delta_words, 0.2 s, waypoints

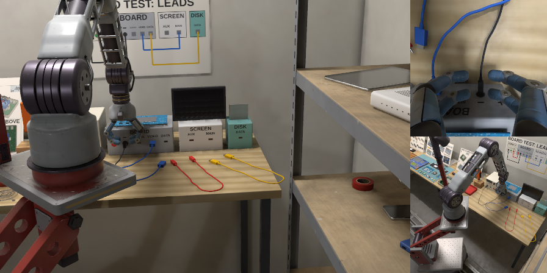R -299 576 1608, 0 100 0, -99 0 -11, 30, tips 19 -23 131, 18 23 131, -18 24 131, -18 -23 130. Base. Camera 1437, -1 33 94, 100 3 0

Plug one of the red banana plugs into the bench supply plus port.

R right 44 up 15 near 21 ccw 5 close 8t499502499i500496499m500496499r500504499 B500500500
